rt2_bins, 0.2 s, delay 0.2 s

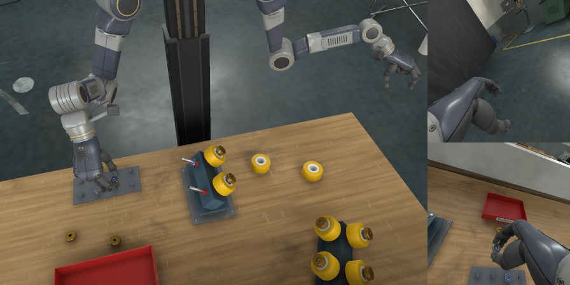R 458 -315 136, -4 33 -94, 95 -29 -14, 14, tips 15 31 124, 24 61 125, 6 60 125, -10 42 56, -22 42 51. L 266 698 81, 19 16 -97, -49 -84 -23, 62, tips 15 -8 124, 24 -85 125, 6 -85 125, -10 -40 67, -21 -39 59. Base. Camera 1009 -188 870, -63 16 -76, 26 97 0

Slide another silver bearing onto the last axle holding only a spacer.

0 140 155 134 146 133 116 255 128 128 128 128 128 128 128 128 128 128 128 128 128 128 128 128 128 128 128 128 128 90 128 128 128 128 128 128 128 128 128 128 128 128 128 128 128 128 128 128
